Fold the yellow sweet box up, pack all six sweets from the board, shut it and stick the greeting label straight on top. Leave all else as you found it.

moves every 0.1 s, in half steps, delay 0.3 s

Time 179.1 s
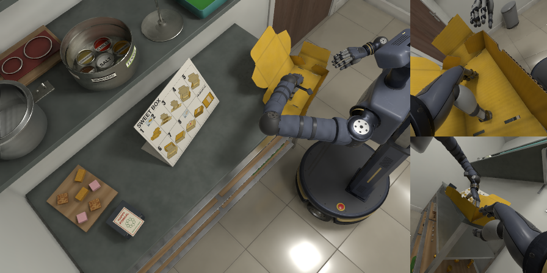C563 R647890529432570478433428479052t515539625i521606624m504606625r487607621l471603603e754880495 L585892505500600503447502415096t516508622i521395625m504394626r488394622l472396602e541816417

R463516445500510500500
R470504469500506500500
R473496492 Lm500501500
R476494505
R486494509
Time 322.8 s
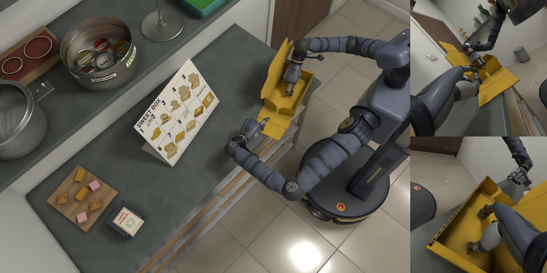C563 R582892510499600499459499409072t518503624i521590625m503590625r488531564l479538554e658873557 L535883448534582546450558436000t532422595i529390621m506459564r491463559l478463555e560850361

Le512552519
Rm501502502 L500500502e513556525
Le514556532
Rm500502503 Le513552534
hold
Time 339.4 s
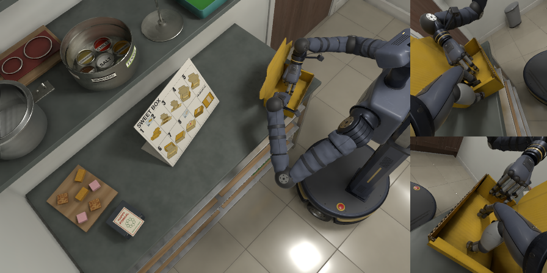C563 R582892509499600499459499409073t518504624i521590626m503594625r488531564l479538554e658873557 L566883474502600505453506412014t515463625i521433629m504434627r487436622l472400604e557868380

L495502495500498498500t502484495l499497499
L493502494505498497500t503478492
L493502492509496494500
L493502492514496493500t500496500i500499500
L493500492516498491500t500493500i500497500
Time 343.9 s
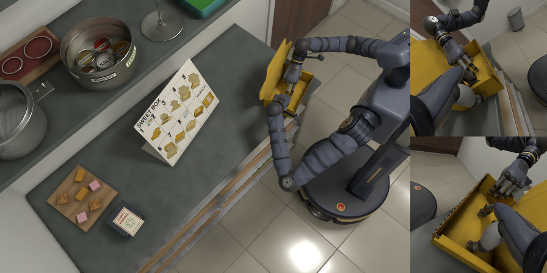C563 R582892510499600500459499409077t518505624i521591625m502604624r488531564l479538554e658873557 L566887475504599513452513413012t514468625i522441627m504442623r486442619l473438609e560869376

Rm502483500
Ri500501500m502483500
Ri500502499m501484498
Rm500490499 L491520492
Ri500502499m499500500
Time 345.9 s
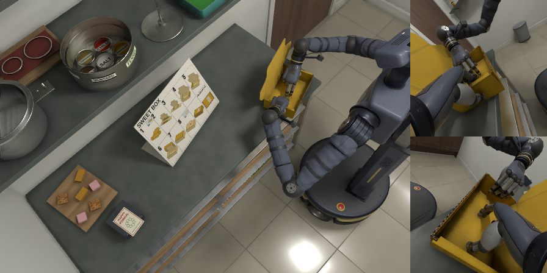C563 R582892509499600499459499409074t518503624i521592625m504591625r488531564l479538554e658873557 L566886474515595527455531416006t514467626i521446625m503446623r486445619l472438609e565871370

hold
Lt500506500i500501500m500501500r500501500
Ri500498500 Lt501511500i500501500m500501500r500501500
L498496502t501514499i500500499m500500499r500501500
Li500500499m500500499r500501499
Lt500499500i500499500
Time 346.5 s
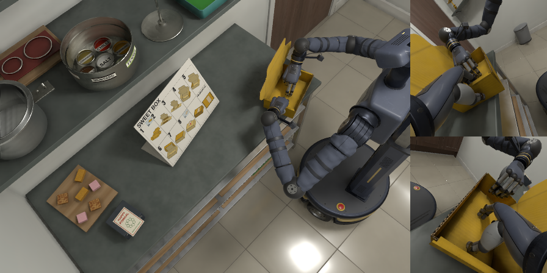C563 R582892510499600499459499409072t518503624i521591625m504589625r488531564l479538554e658873557 L566885474515595528455532417009t514468626i521445625m503445624r485444620l472438609e565871369

Ri500501500 Lt499493501i500500501m500501500
hold
Lt500495500i500501500
hold
Lt500499500
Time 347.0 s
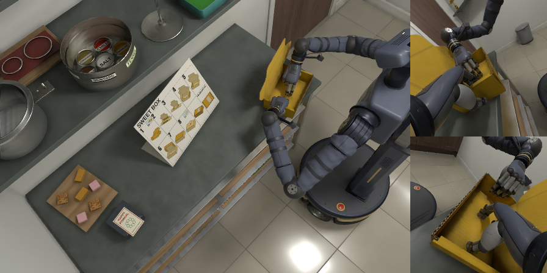C563 R582892510499600499459499409071t518504624i521590625m504589625r488531564l479538554e658873557 L566885474515595529456533417015t514474626i521444626m502444624r485443620l472438609e566871369

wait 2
L500498500499498506500
L502494498497498512500
L504490499498498520500
L504488499497496526500
L504488499496496528500
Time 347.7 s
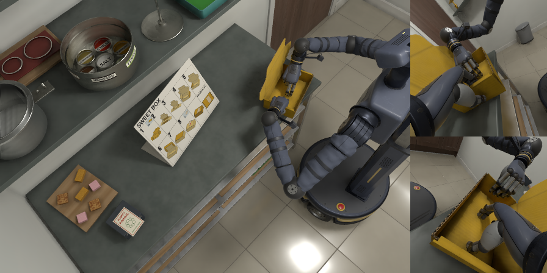C563 R582892510499600499459499409072t518504624i521591625m504589625r488531564l479538554e658873557 L566885474512595528455531416012t514471626i521445626m502444624r485443620l472438609e565870369

L504486499496496528500
L506486499496496528500
L506486499494496527500
L504488501494496527500
L504488501497496526500
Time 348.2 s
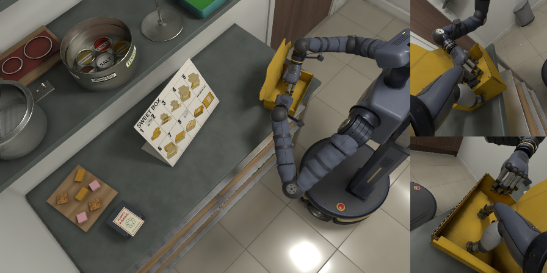C563 R582892510499600499459499409072t518504624i521591625m504589625r488531564l479538554e658873557 L566881473486596525452516414012t514471626i521444626m502444624r485443620l472438609e563866368

L504490501497496522500
L504494501497498516500
L502496500498500508500
hold
hold
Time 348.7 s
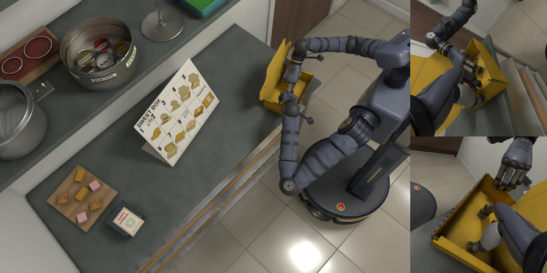C563 R582892510499600499459499409072t518503624i521591625m504589625r488531564l479538554e658873557 L567878473465591521453502412012t514471626i521444626m502444624r485444619l472438609e560865372

hold
Lt501490498r504514492l504513496
hold
Lr503513492l505512495
Lt500491498r502512490l505511494
Lt500487496r502511490l505511493
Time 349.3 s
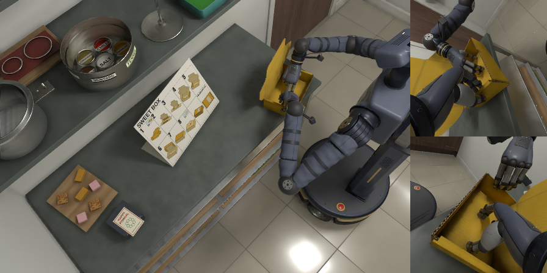C563 R582892510499600499459499409072t518503624i521591625m504589625r488531564l479538554e658873557 L567878473464591521453502412008t515467626i521444626m502444624r488452615l474446607e560865372

Lt501483495r502510489l506510492
Lt501481493r501509488l505509491
Lt502479493r501508488l504509491
L501500504t502478492r500506490l504507491
hold
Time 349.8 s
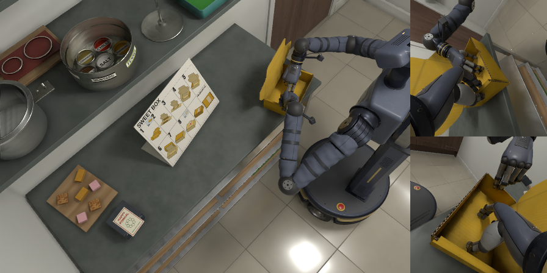C563 R582892510499600499459499409072t518503624i521591625m504589625r488531564l479538554e658873557 L567878473464591521453501412006t515463625i522442626m502442625r492472597l480465596e560865372

hold
L501500504497500495500
L499502506494500489500
L498502508492500482500
Ri499500500 L496504507488500479500
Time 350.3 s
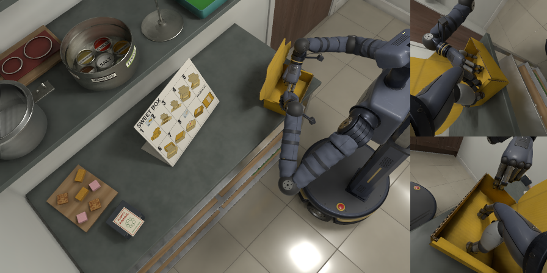C563 R582892510499600499459499409072t518502624i521591625m504588625r488531564l479538554e658873557 L567878473465591520453501412005t514461625i522441626m502441625r492478587l481472588e560865372

L496506507487500477500
L496508507487500475500
L494510507485500474500t501500500r500499496l503501495
L496512509485500476500t502499499
L496518507490500481500t503499499r500499496l503501495
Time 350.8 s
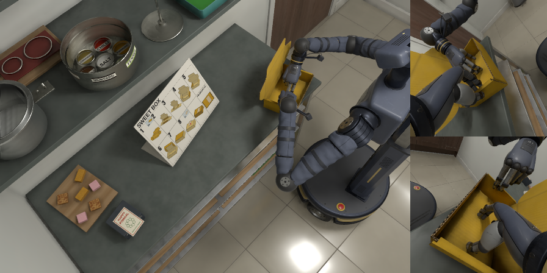C563 R582892510499600499459499409072t518502624i521591625m504588625r488531564l479538554e658873557 L567879473480597511453501412005t514461625i522441626m502441625r492478586l481472588e557866378

Ri501500500 L497518503494500489500t503494498r500498496l503501495
L498520500496500491500t503490497r499498496l503500495
Ri502499500 L498520502495500493500t502486496r499498496l503500495
L498522502
L500522502498500498500
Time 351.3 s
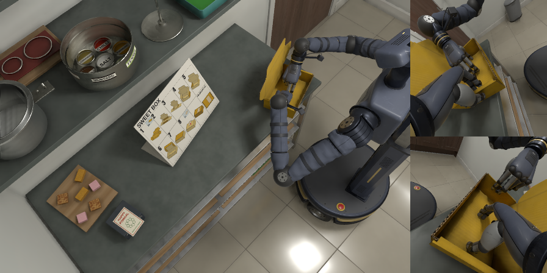C563 R582892510499600499459499409072t518503624i521591625m504589625r488531564l479538554e658873557 L566881474496600503453501412007t516465625i521443626m502443624r492476579l482473582e556867382

L500524502498500498500t498496500r500498496l502500495
L500528502t496494499r499498496
L500534500t496491498r499497497l502499495
Ri499500500 L500536500t497486496r498496499l502499496
Ri497501500 L500536498t498481494r498495501l502498496
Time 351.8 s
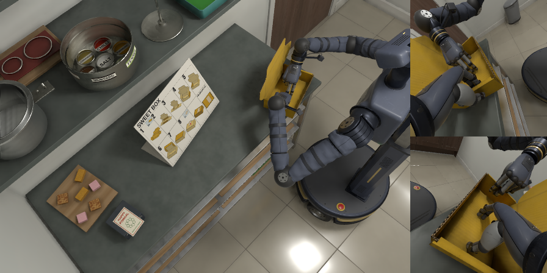C563 R582892510499600499459499409072t517503624i522590625m504589625r488531564l479538554e658873557 L566884474499600502453501412007t515465626i521443626m502443624r492474571l482473575e557868381

Ri496501500 L500538498t500477492r498494502l501498496
hold
Ri500500501
Ri502500500 L500536500t503494498r501496498l501498496
Lt505491496r502496497
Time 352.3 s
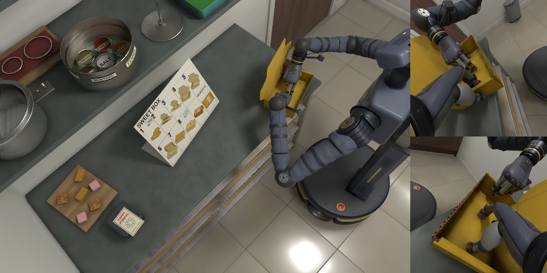C563 R582892510499600500459499409073t517503624i519591625m504589625r488531564l479538554e658873557 L566886474497600502453501412006t513464626i521444626m502444624r490467562l481471569e557868381

R500506502i504499499 Lt506487495r502496498l501498496
R502480500i502499500 Lt506482493r501497500l501498496
R505448497 Lt505477492r499499504l500498496
R503426495i499500500 Lt505473491r497502507l500498497
R503424495
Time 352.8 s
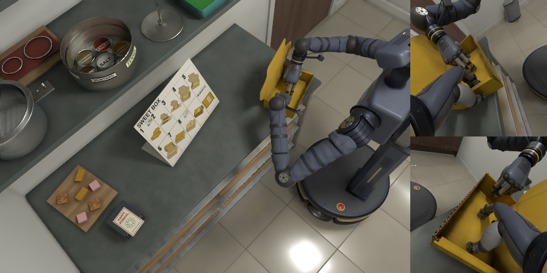C563 R583889510500600500458500409073t518502624i522590625m504590625r488531564l479538554e658873557 L566887474496600502453500412006t515465625i521445626m503444624r492459554l482468562e557869381

R503426497
R502430498
R500458500
R498486502
hold
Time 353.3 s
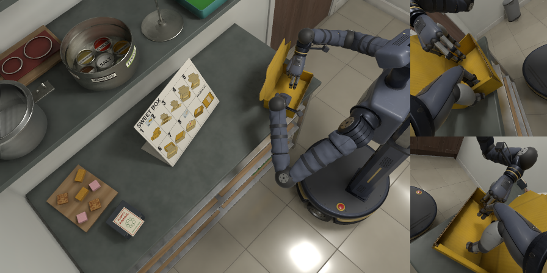C563 R584871508500600500459500409073t518502624i521590625m504589625r488531564l479538554e651864560 L566886474496600502453500412005t515464625i521444626m502443624r489460556l480467560e557868381

hold
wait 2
R495504503
R493504505
R493504505
hold
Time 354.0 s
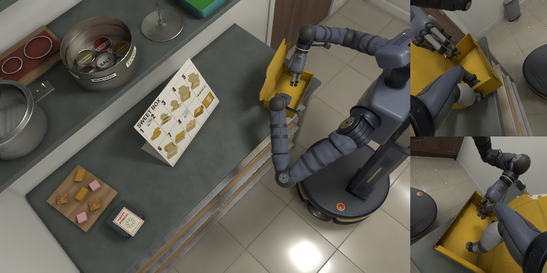C563 R584869508500600500459500409073t518502624i521590625m504589625r488531564l479538554e651863560 L566886474496600502453500412005t515464625i521443626m502443624r489460556l480467560e557868381

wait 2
Rt500498500i500503500m500501500r500500501
Rt499493501i500508501m500506501r501501517l501497506
Rt498489500i500509500m500512500r501521546l501499530
Rt498489499i500508499m500514499r500551554l497524551
Rt498493499i500508499m500510499r499571536l491563541
Rt499496499r498553511l490564516
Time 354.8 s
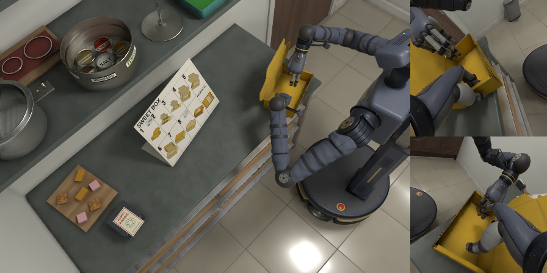C563 R584869508500600500459500409083t517497624i521597626m504593626r489531576l480535559e651863560 L566886474496600502453500412005t515464625i521443626m502443624r489460556l480467560e557868381

Rm500502500l496538497
Rr500509498l500515494
Rr500504499l501506497
hold
hold
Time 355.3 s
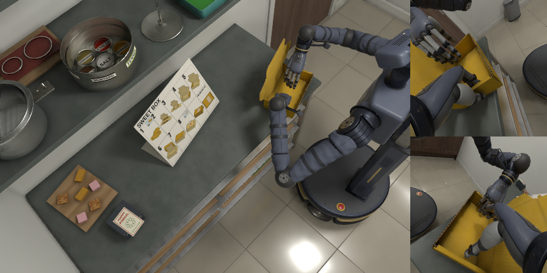C563 R584869508500600500459500409096t515488623i521606624m504606625r487604623l471600605e651863560 L566886474496600502453500412005t515464625i521443626m502443624r489460556l480467560e557868381

hold
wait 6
R498494508495506497500t500512502i500488502m500493500r500494500l500495503
R501482515489512496500t500517502i500483502m500488500r500488500l500491505
R505470524483520494500t500516501i500485501m500488500r500489500l501491504
R508462528477524493500t500511500i500489500m500488500r500489500l501491504
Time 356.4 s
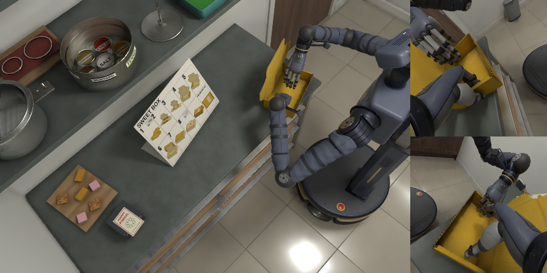C563 R584868508501600499457499410096t515490623i521603625m504604625r488605622l472603603e651863560 L566886474496600502453500412005t515463625i522443626m502443624r489460556l480467560e557868381

R510458531475528491500t500511500i500490500m500488500r500489500l500492503
R510458531475528491500t500512500i500489500m500488500r500489500l500486502
R510458531475528491500i500495500m500488500r500489500l500487501
R510458531475528491500t500502500i500495500m500495500r500490500
R512460531475528491500t500502500m500495500r500495500
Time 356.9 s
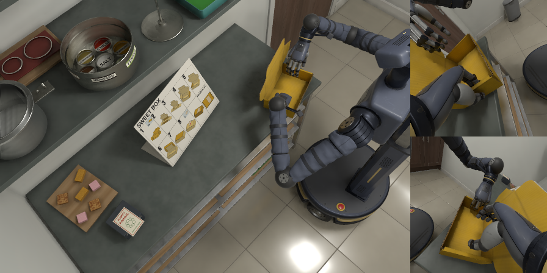C563 R587857514504598479438486423054t515513625i521580626m504584625r488585622l472586610e657863564 L566886474496600502453500412005t515463625i522443626m502443624r489460556l480467560e557868381

R510460531475526493500t500503499i500496499m500499499r500497500
R505462532475526493500t501513497i500492498m500496499
R503466535475528491500t500502500i500498500m500499500
R500470539475528491500t500497501i500503501
R497474542477528491500
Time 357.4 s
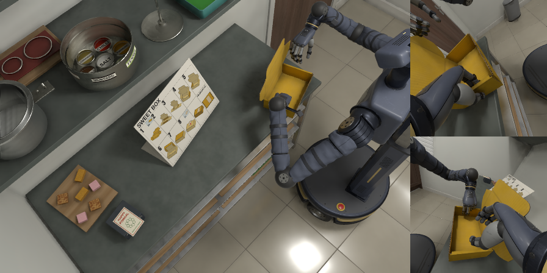C563 R591846521502590456420475446038t515521624i521572625m504576625r488576622l472578610e665863567 L566886474496600502453500412005t515463625i522443626m502443624r489460556l480467560e557868381

R497474542475528491500
R499474541475528491500
R499474541475528493500
R498474540475528493500
R498474540475526491500
